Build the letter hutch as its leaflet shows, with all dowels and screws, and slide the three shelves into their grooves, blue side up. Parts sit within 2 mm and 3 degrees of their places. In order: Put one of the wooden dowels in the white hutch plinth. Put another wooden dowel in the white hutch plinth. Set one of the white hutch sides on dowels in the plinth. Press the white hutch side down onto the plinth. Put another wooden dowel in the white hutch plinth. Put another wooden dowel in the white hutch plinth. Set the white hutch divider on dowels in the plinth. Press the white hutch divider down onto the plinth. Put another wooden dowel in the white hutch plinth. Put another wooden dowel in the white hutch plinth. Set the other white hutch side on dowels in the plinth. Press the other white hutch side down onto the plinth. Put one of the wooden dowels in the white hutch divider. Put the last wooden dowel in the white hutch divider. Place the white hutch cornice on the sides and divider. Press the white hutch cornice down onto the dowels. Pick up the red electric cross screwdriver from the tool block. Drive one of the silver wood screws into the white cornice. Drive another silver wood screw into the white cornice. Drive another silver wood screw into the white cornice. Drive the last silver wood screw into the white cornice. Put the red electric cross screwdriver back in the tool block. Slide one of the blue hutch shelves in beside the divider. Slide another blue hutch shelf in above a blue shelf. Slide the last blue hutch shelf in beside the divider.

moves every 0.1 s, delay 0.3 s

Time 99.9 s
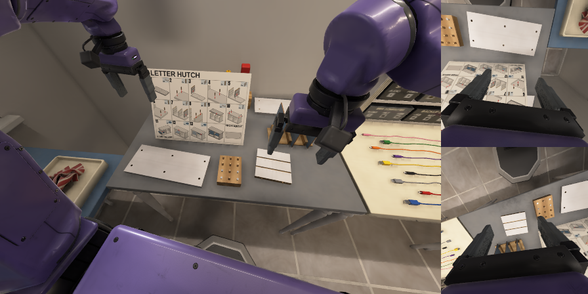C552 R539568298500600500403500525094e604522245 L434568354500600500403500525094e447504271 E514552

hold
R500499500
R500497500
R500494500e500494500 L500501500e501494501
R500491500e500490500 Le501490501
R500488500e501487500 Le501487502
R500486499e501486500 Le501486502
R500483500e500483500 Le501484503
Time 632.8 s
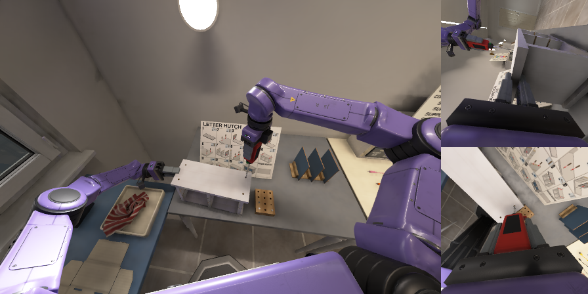C548 R527604337500600500568500573046e602556301 L451648345600499493501600500016e397595284 E490548

R500501500
R500501500
R500501500
R500501500
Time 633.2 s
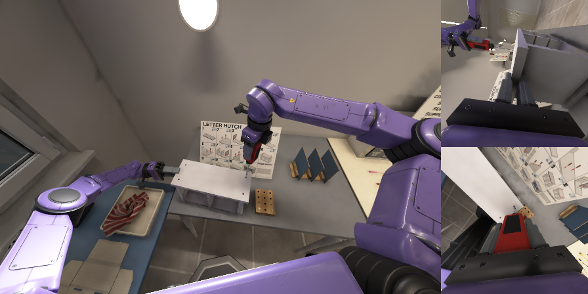C548 R527605337500600500568500573046e602556301 L451648345600499493501600500016e397595284 E490548

R500501500
R500501500
R499501500
R499501500
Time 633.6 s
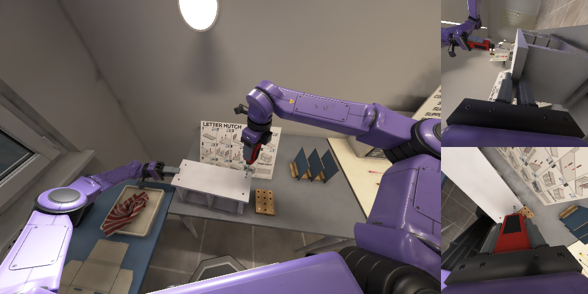C548 R527606337500600500568500573046e602556301 L451648345600499493501600500016e397595284 E490548

R499501500
R500501500
R500501500
R500501500
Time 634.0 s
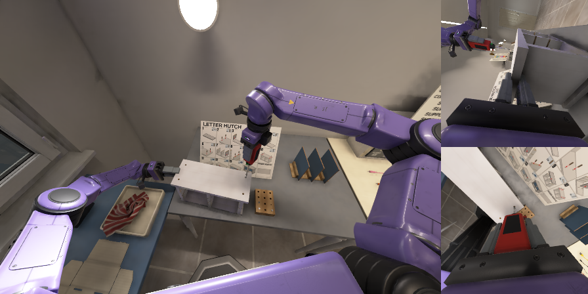C548 R527606337500600500568500573046e602557301 L451648345600499493501600500016e397595284 E490548

R500501500
R500501500
R500501500
R500501501
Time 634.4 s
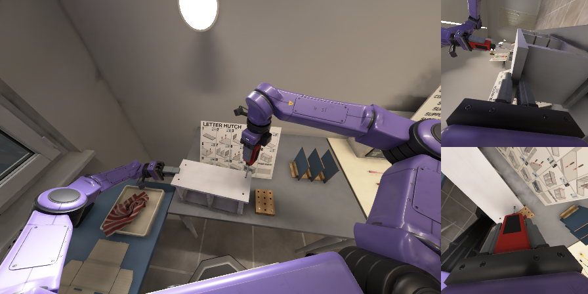C548 R527607337500600500568500573046e602557301 L451648345600499493501600500016e397595284 E490548

R500501501
R500501500
hold
R500499500
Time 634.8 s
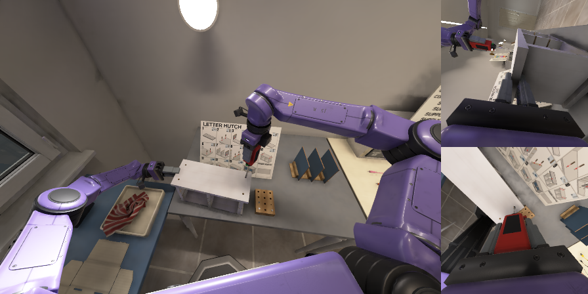C548 R527608337500600500568500573046e603557301 L451648345600499493501600500016e397595284 E490548

hold
hold
hold
hold
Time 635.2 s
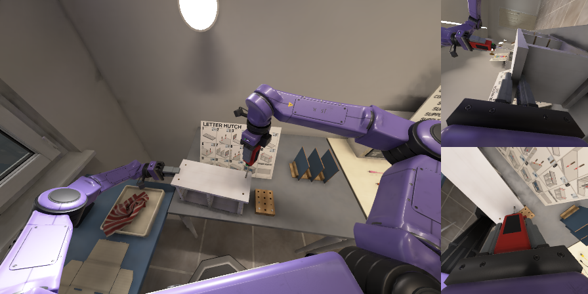C548 R527608337500600500568500573046e603557301 L451648345600499493501600500016e397595284 E490548

hold
R500500500
hold
R500501500
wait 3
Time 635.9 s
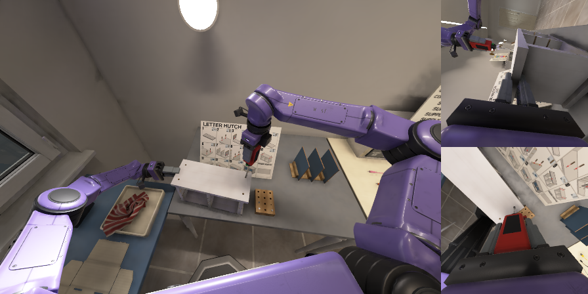C548 R527608337500600500568500573046e603557301 L451648345600499493501600500016e397595284 E490548

hold
R500500501
hold
hold
hold
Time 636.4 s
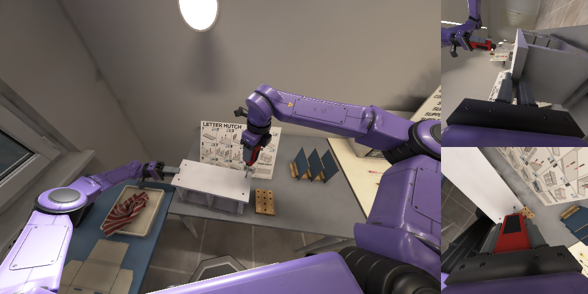C548 R527608337500600500568500573046e603557301 L451648345600499493501600500016e397595284 E490548

hold
hold
hold
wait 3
R500499500
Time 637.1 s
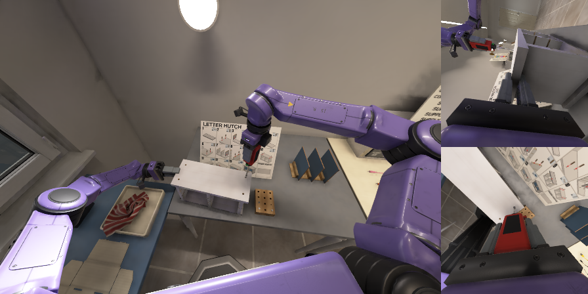C548 R527608337500600500568500573046e603557301 L451648345600499493501600500016e397595284 E490548

R500498500
R500497500
R500496500
R500496500
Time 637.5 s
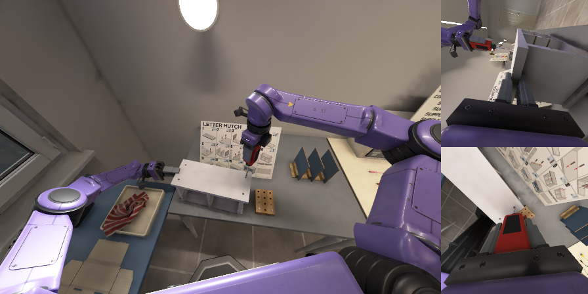C548 R527608337500600500568500573046e603557301 L451648345600499493501600500016e397595284 E490548

hold
hold
hold
hold
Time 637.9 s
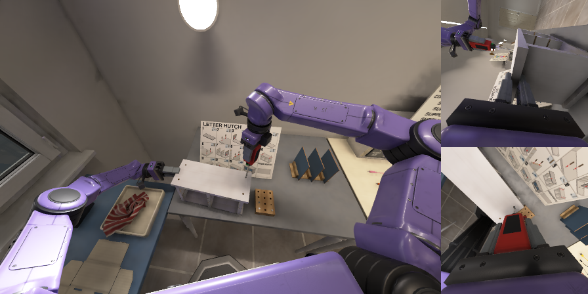C548 R527607337500600500568500573046e603557301 L451648345600499493501600500016e397595284 E490548

hold
hold
hold
hold
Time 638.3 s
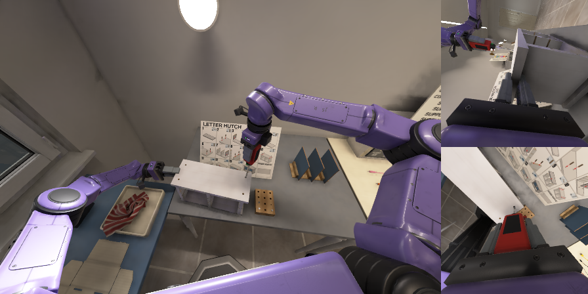C548 R527607337500600500568500573046e603557301 L451648345600499493501600500016e397595284 E490548

hold
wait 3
R499499500
hold
hold
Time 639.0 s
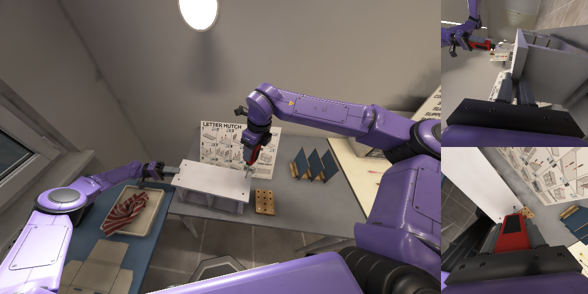C548 R527607337500600500568500573046e603557301 L451648345600499493501600500016e397595284 E490548

hold
hold
hold
hold
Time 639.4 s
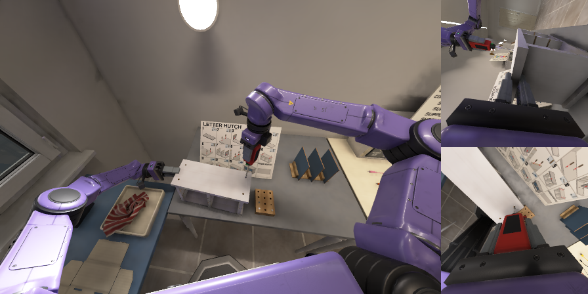C548 R527607337500600500568500573046e602557301 L451648345600499493501600500016e397595284 E490548

hold
hold
R499499500
hold
hold
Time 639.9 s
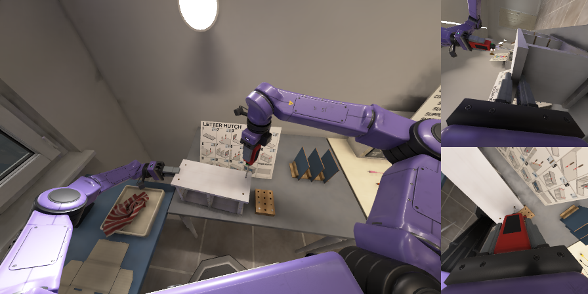C548 R527607337500600500568500573046e602557301 L451648345600499493501600500016e397595284 E490548

hold
hold
hold
hold
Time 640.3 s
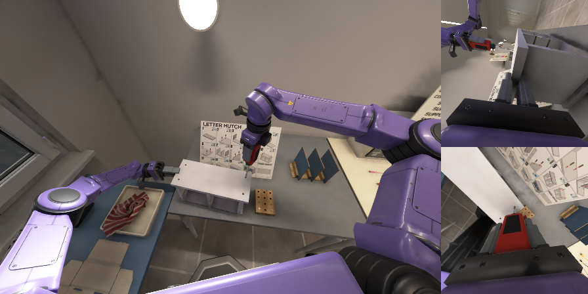C548 R527607337500600500568500573046e602557301 L451648345600499493501600500016e397595284 E490548

hold
hold
hold
R501499500500500501500
hold
R501499498501500501500
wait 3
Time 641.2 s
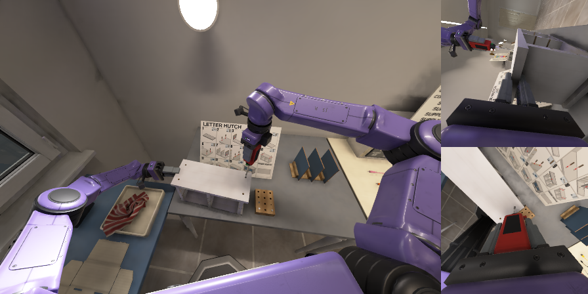C548 R527607337499600500568500573046e603557301 L451648345600499493501600500016e397595284 E490548

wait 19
R501499500
hold
hold
hold
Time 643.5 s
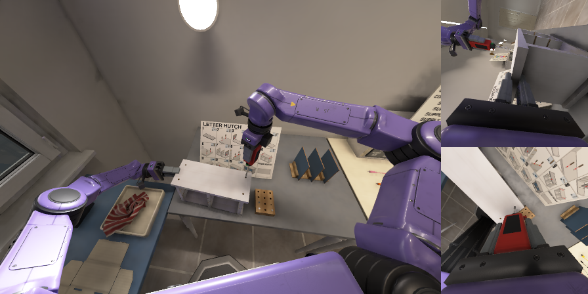C548 R527607336499600501568500573046e603557300 L451648345600499493501600500016e397595284 E490548

hold
hold
hold
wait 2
R499499501
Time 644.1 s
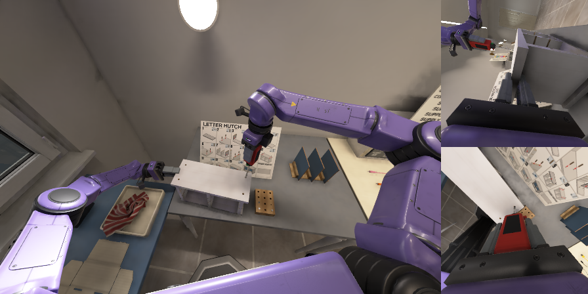C548 R527607336499600501568500573046e604557300 L451648345600499493501600500016e397595284 E490548

hold
hold
hold
hold
hold
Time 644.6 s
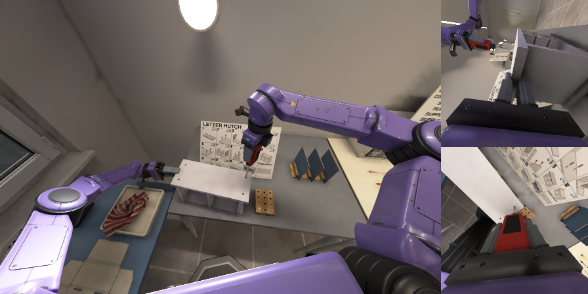C548 R527607336499600501568500573046e603557300 L451648345600499493501600500016e397595284 E490548

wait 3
R499500500
R499501500
R500502500
hold
R500501500
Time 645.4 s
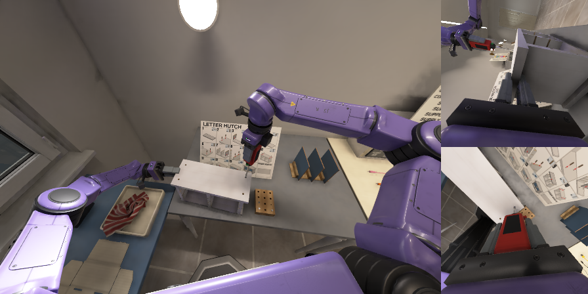C548 R527607337499600501568500573046e603557301 L451648345600499493501600500016e397595284 E490548

hold
R499501499
hold
R500501500
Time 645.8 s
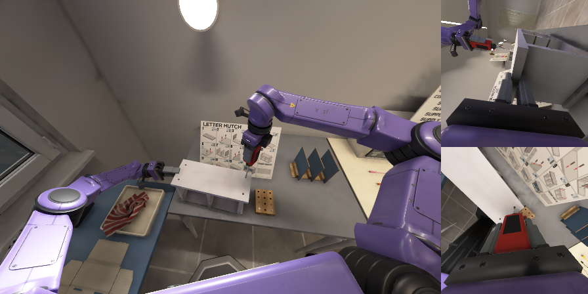C548 R527608337499600501568500573046e603557301 L451648345600499493501600500016e397595284 E490548

hold
hold
R500499501
hold
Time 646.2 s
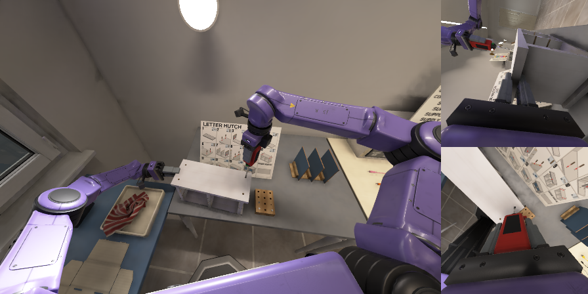C548 R527608336499600501568500573046e603557301 L451648345600499493501600500016e397595284 E490548

hold
hold
hold
R499500500
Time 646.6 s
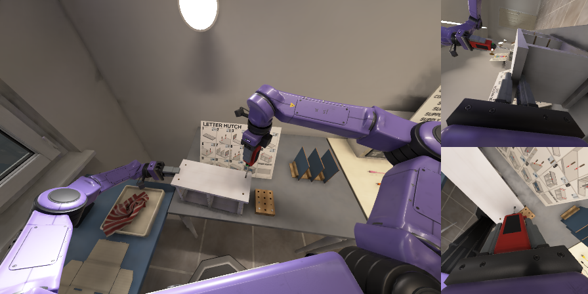C548 R527608336499600501568500573046e603557301 L451648345600499493501600500016e397595284 E490548

R499501500
R500503500
R500504500
hold
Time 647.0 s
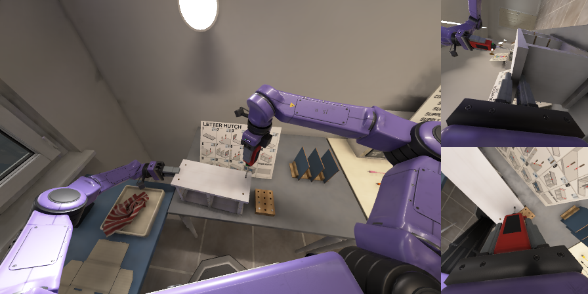C548 R527608337499600501568500573046e603557301 L451648345600499493501600500016e397595284 E490548

R500503500
hold
hold
hold
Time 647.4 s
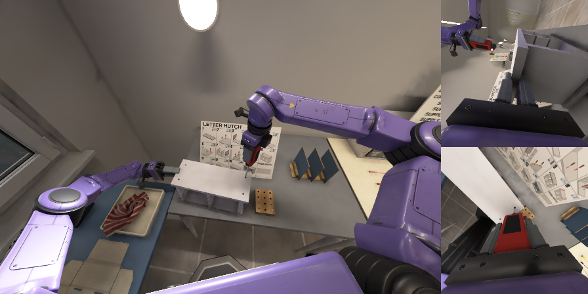C548 R527608337499600501568500573046e603557301 L451648345600499493501600500016e397596284 E490548

hold
hold
hold
hold
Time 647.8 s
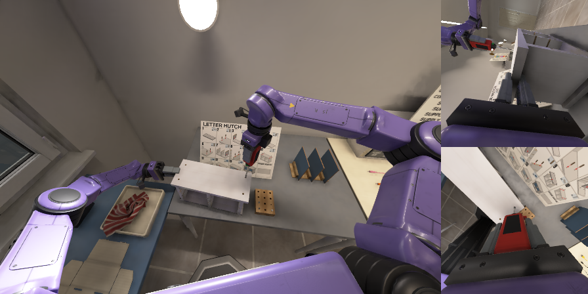C548 R527608337499600501568500573046e603557301 L451648345600500493500600500016e397595284 E490548

R500503500
hold
hold
hold
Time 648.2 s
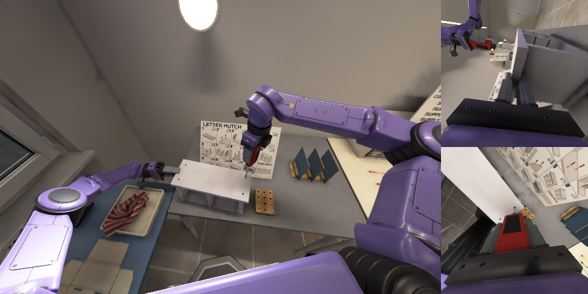C548 R527608337499600501568500573046e603557301 L451648345600499493501600500016e397595284 E490548

R500503501
hold
hold
R500503500
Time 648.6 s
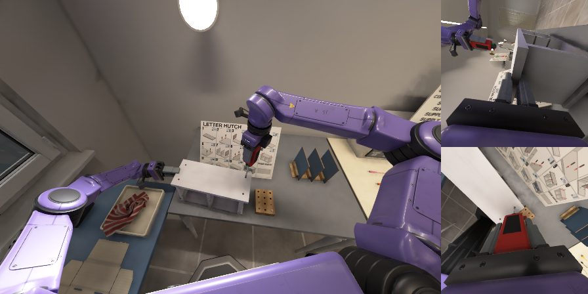C548 R527608336499600501568500573046e603557301 L451648345600499493501600500016e397595284 E490548

hold
hold
hold
R500499500500500500500
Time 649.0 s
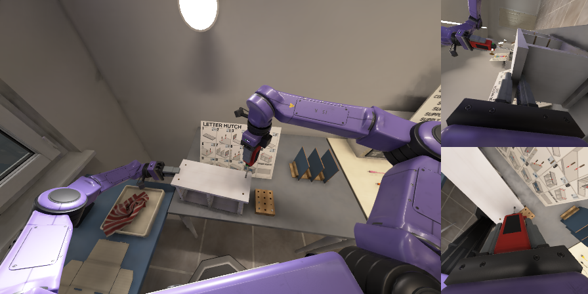C548 R527608337499600501568500573046e603557301 L451648345600499493501600500016e397595284 E490548

hold
hold
hold
hold
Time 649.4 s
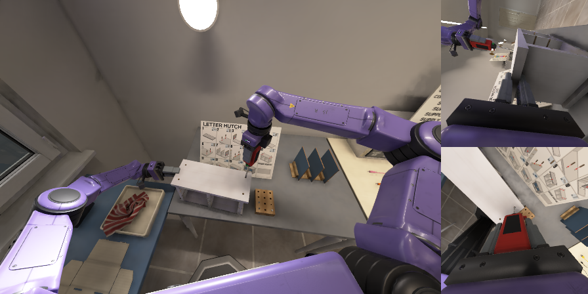C548 R527608336499600501568500573046e603557301 L451648345600499493501600500016e397595284 E490548

R500501501
R500502501
R500504500
hold
R500505500
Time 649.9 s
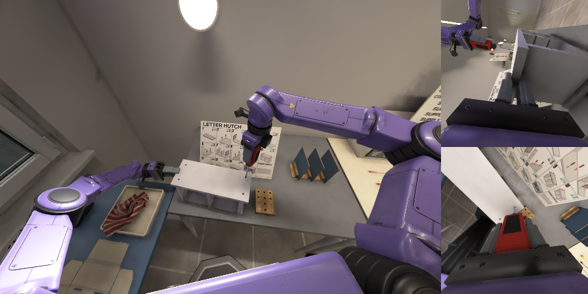C548 R527608336499600501568500573046e603557301 L451648345600499493501600500016e397595284 E490548

hold
R500506501
hold
hold
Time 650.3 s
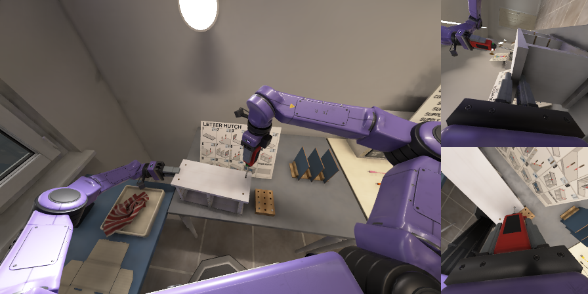C548 R527608337499600502568499573046e604557301 L451648345600499493501600500016e397595284 E490548

hold
R500506500
hold
R500507500
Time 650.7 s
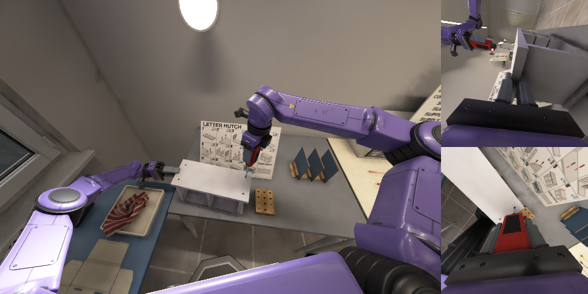C548 R527608337499600501568499573046e603557301 L451648345600499493501600500016e397595284 E490548

hold
R501507501
hold
hold
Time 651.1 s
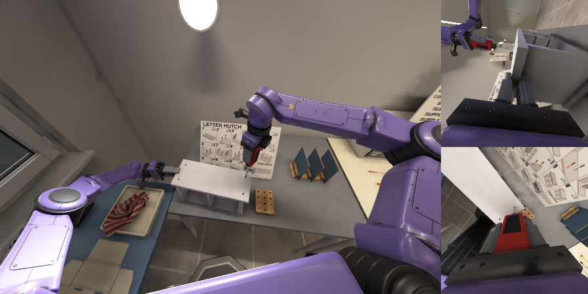C548 R527609337499600502568499573046e603558301 L451648345600499493501600500016e397596284 E490548

R500507501
R500507500
R500508500
hold
